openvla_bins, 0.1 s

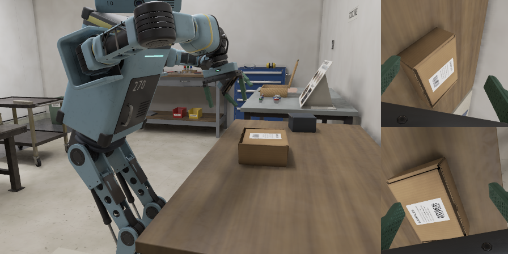R 126 -91 1069, 24 96 14, -90 17 40, 110. L 227 -144 1367, 57 73 -38, 44 -66 -60, 110. Base. Camera 378, -1 -97 -23

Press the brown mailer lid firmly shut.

128 128 128 128 128 128 255 128 128 128 128 128 128 255 128 128 128
